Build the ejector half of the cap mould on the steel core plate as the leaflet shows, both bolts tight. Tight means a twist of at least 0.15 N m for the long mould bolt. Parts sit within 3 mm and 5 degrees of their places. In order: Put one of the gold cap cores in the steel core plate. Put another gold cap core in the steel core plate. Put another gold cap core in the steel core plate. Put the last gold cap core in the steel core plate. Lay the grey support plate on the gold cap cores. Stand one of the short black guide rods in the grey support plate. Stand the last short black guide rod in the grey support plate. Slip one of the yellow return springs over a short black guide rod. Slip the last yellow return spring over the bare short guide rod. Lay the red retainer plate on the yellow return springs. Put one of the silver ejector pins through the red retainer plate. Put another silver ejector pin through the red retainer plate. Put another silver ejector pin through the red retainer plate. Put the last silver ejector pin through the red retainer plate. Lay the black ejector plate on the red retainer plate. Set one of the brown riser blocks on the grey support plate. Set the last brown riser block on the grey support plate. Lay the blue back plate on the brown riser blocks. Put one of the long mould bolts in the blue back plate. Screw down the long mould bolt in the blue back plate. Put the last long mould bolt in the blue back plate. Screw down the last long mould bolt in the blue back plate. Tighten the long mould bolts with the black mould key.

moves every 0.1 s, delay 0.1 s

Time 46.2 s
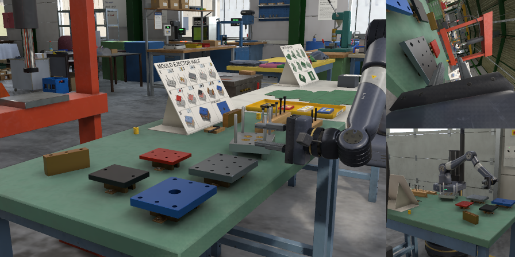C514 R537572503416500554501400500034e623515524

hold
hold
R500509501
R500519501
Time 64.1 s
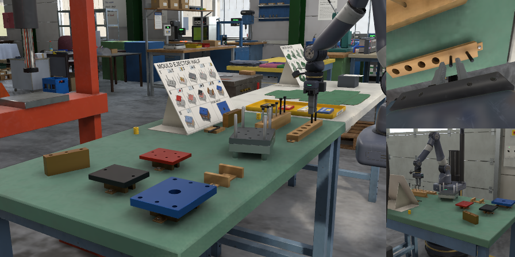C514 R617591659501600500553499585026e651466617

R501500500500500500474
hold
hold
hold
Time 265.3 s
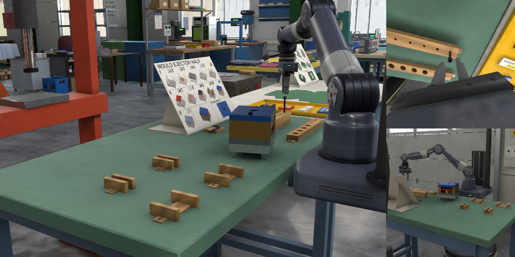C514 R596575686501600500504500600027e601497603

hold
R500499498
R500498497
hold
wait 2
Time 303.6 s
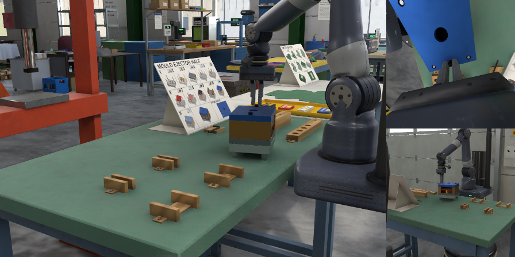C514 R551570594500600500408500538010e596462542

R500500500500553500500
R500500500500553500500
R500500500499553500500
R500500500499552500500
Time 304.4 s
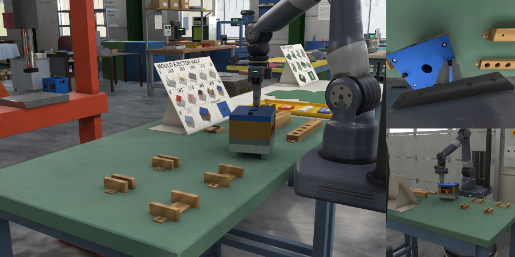C514 R551570594500600500539500592010e596462542

R500500501500553500500
R500500501500554500500
R500500501500554500500
R501500500500554500500
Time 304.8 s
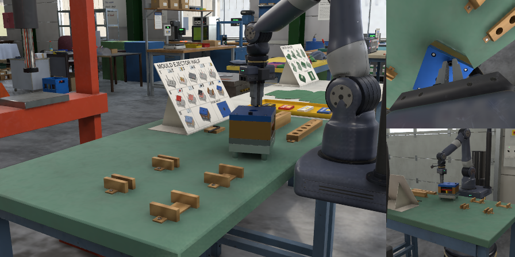C514 R551570595500600500592500538012e595462542

R501500500500554500500
R501500500500553500500
R501500500500548500500
R500500500500531500500
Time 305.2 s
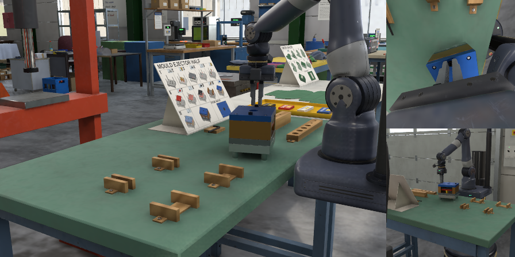C514 R551570595500600500592500461011e595462542

R500500500500512500500
hold
hold
R500500500500507500500
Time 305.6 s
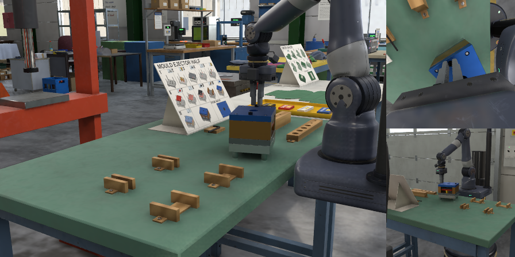C514 R551570595500600500584500445011e595462542

R500500500500513500500
R500500500500510500500
hold
hold
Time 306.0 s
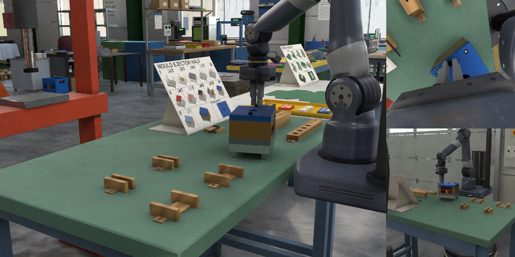C514 R551570594500600500577500436012e595462542

R500500500500516500500
R500500500500532500500
R500500500500537500500
R500500500500538500500
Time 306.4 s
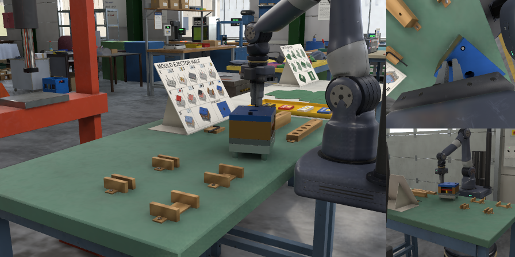C514 R551570594501600500554500416012e595462542

R500500500500537500500
R501500500500535500500
R501500501500521500500
R501500500500508500500
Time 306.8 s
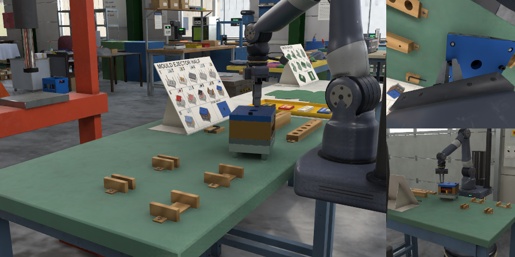C514 R551570594500600500506500400011e595462542

hold
hold
R500500500500521500500
R500500500500539500500
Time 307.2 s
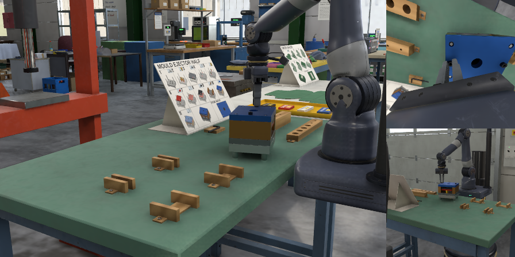C514 R551570594501600500499500400011e595462542

R500500501500529500500
R501500501500511500500
hold
hold
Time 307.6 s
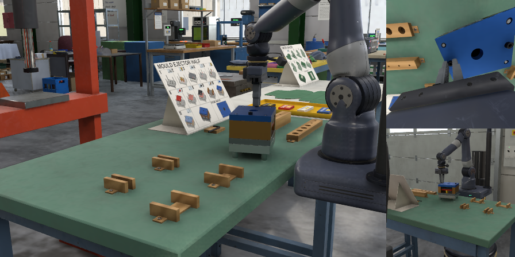C514 R551570594500600500466500406012e595462542

R500500500500500500514
R500500500500500500512
hold
hold
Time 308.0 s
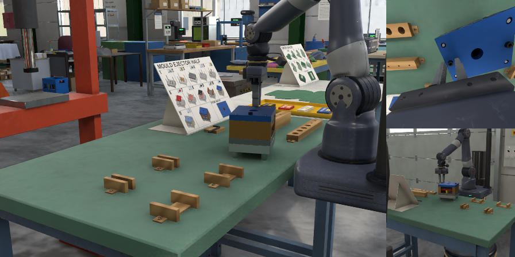C514 R551570594500600500466500406024e595462542

R501495500
R501487500500499500500
R499482500500493501500
R497482499498484501500
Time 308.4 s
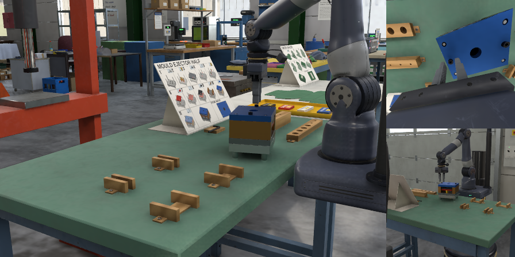C514 R551567594500600500468500405024e596461541

R496486498497476501486
R496492498497471501500
R498495497496468501500
R500498496496467501500
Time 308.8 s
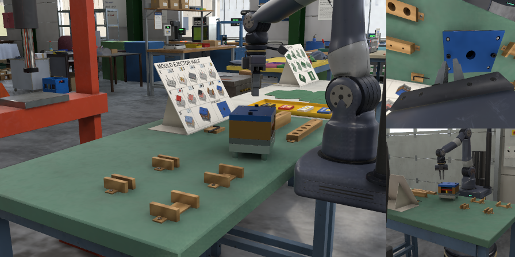C514 R549562593500600495505495400010e598461539

R502500497496467500500
R504501498496467499500
R506501500496467499500
R507501501496466498500
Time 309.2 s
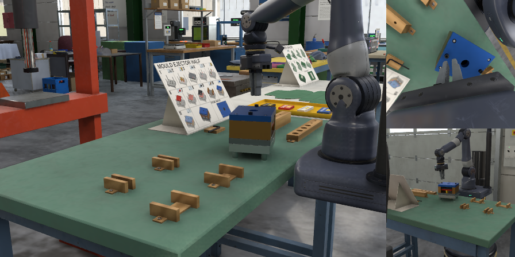C514 R550562592504599490552489415010e596461541

R508502502496467498500
R509503504497467498500
R511503507497467497500
R510503510498467497500
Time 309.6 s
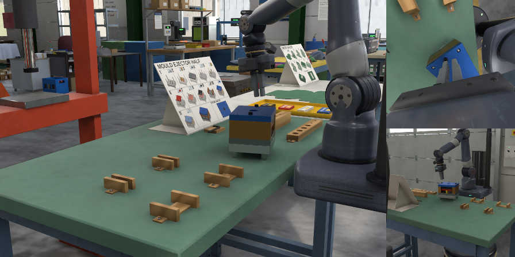C514 R554563594512599488585484451010e594462543

R510504513498467496500
R510504514498467496500
R508504517499466496500
R507504519500466496500
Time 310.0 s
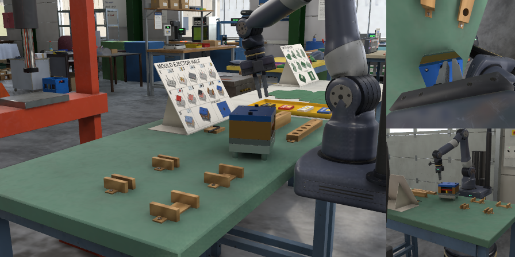C514 R558564599522597494597477498010e592463546

R505505521500467496500
R503504523500467496500
R500504525501467496500
R497505526502467496500
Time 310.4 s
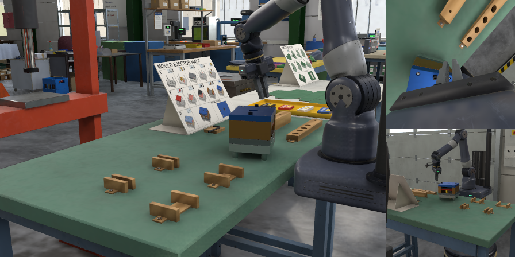C514 R560567609528596506585472545010e589464549

R494505526502468496500
R491506527503467497500
R488506526503467497500
R485506526503467497500
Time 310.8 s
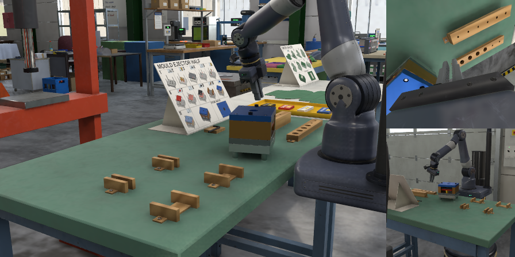C514 R557569621526594523551466579010e587465553

R481507525504468498500
R478507523504467499500
R475508521504467499500
R472509519504467500500
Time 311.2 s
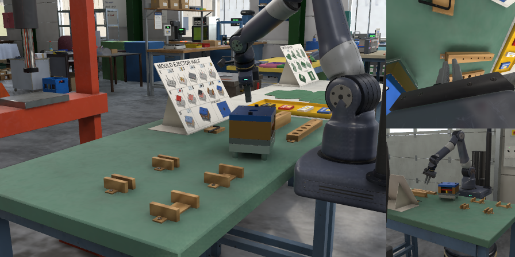C514 R548572631515592538507461592010e584467556

R469510515504467500500
R468511511505467501500
R466513507504467501500
R465516504504467501500
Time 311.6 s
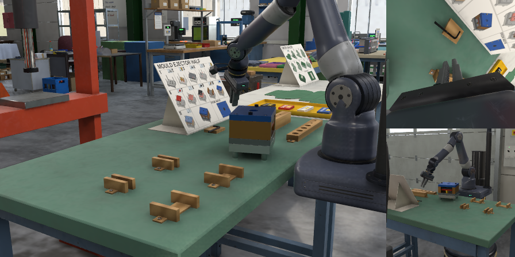C514 R534578638494589545462456581010e580469560

R466520499504468502500
R468525495503470503500
R473527494502475503500
R484524496502485502500
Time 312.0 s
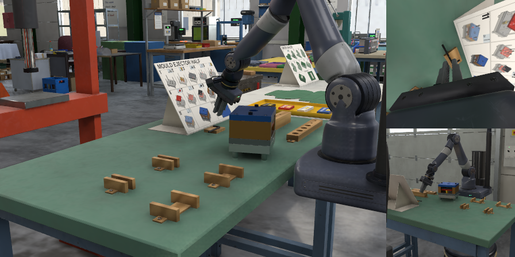C514 R520587637472587541431452554010e575474567

R494519497501493501500
R499509498
hold
hold
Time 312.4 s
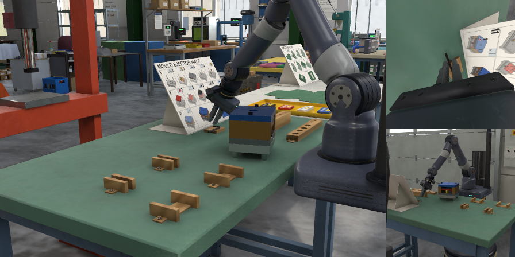C514 R517594637467586539427450546010e571478571

R501500499
hold
R501502500
R501508503
R501513506
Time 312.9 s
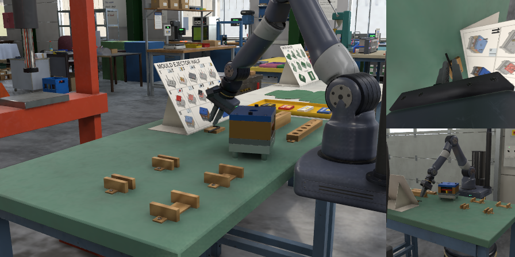C514 R517594636467586539427450547010e571478572

R502515507
R502514506
R500511505500501501500
R498507504
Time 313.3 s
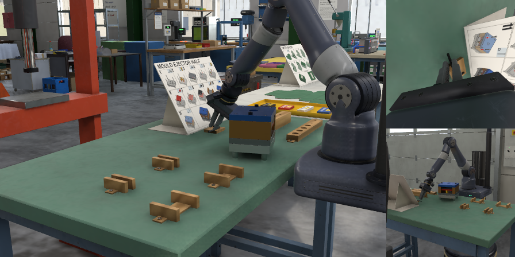C514 R517601639467586539427450547010e569482576

R498505502500500500500
R499504501
R500502501
hold
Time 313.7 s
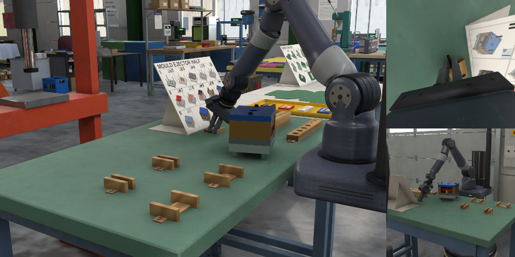C514 R516604640466586539427450547010e568484578

hold
R500499499500500500490
hold
hold
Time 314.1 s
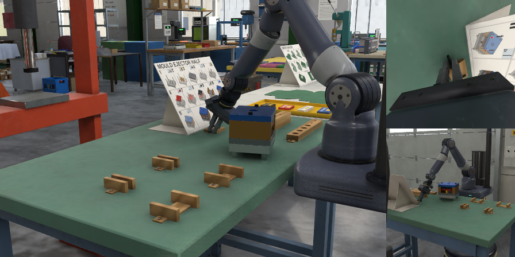C514 R516604641466586539427450547007e568484578

R501500500
R501499500
R501495500
R501489500
R501483500
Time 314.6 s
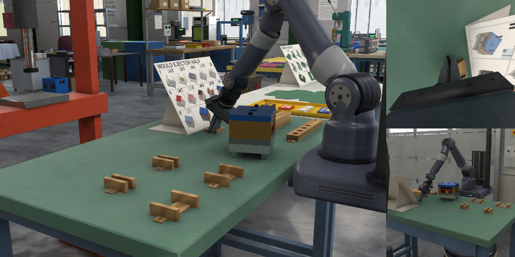C514 R516603641466586539427450547005e568484578

R501481499
R501486499
hold
R500499500
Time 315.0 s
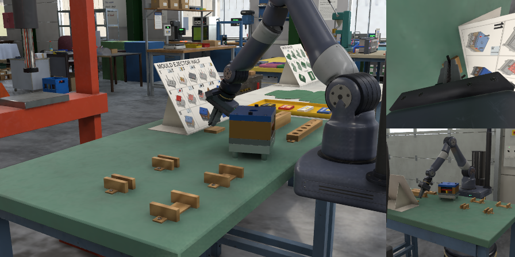C514 R516596641466586539427450547005e570480575

hold
R500499500
R501492499
R502482497500499499500
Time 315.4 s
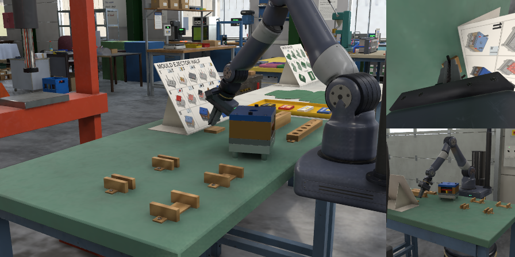C514 R516596641467586539427450547005e570480575

R504470488498497497500
R506462478496495494500
R510461468495492491500
R514466460494490488500
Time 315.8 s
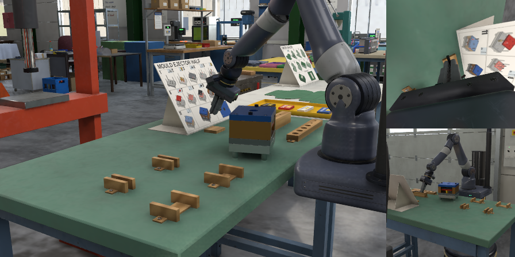C514 R518582634470589534422456545005e575474567

R519473456493488485500
R522477454493487483500
R526480453494486481500
R528483454494485481500
